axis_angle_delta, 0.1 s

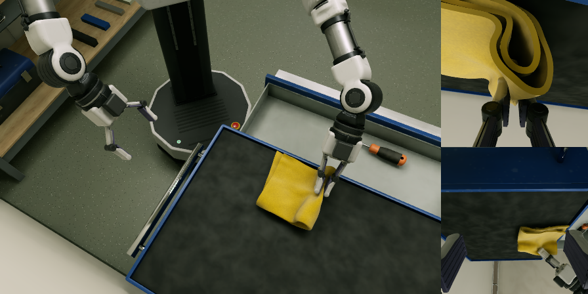R 660 -211 1116, 37 41 -83, -74 67 0, 96. L 860 156 1021, 51 -46 -73, 60 79 -8, 8. Camera 1087 -117 1766, -47 9 -88, 28 96 -5

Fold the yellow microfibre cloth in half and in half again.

right position: 0.0 0.0 0.0
left position: 0.9 1.2 -0.8; rotation: -0.57 -0.46 0.68 3.0; gripper: 0.5
